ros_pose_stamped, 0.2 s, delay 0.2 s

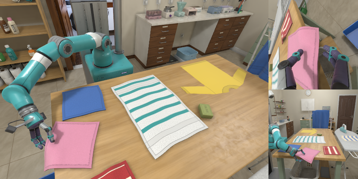R 557 -367 8, 75 25 -61, -31 -69 -66, 50, tips 0 -33 122, 10 32 123, -10 32 123. Camera 937 -197 542, -66 35 -67, 43 90 5
pose: {position: {x: 0.5574, y: -0.3671, z: 0.0079}, orientation: {x: -0.849, y: 0.293, z: -0.350, w: 0.266}}
gripper: {position: 0.0498}
thumb: {thumb_x: 0.0000, thumb_y: -0.0326, thumb_z: 0.1224}
index: {index_x: 0.0097, index_y: 0.0317, index_z: 0.1231}
middle: {middle_x: -0.0097, middle_y: 0.0317, middle_z: 0.1231}

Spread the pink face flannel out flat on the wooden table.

pose: {position: {x: 0.5594, y: -0.3624, z: 0.0043}, orientation: {x: -0.817, y: 0.308, z: -0.355, w: 0.335}}
index: {index_x: 0.0097, index_y: 0.0314, index_z: 0.1237}
middle: {middle_x: -0.0097, middle_y: 0.0314, middle_z: 0.1237}
